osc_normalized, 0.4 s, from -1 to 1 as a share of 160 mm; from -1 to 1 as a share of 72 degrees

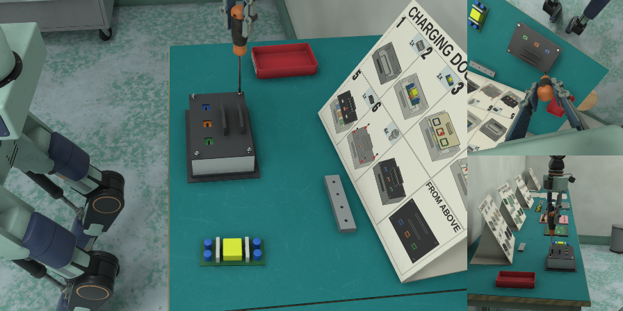R 510 46 237, 1 -1 -100, -72 69 -1, 31. Base. Camera 435 -707 687, 6 67 -74, 100 -8 0

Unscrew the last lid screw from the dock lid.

[0.021, -0.007, -0.001, -0.004, 0.005, 0.424, 1.00, 0.000, 0.000, 0.000]
